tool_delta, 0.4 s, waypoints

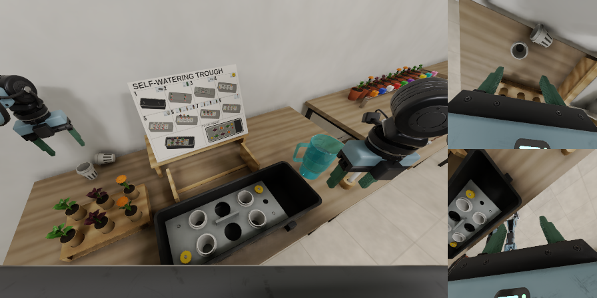R 303 340 217, 0 100 1, 100 0 0, 69. L -548 401 400, 1 100 0, 83 0 56, 76. Base. Head 0 46. Camera 1413, 0 72 70, 100 0 0

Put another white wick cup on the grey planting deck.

R500500500 L528488546500501499504 B500500500
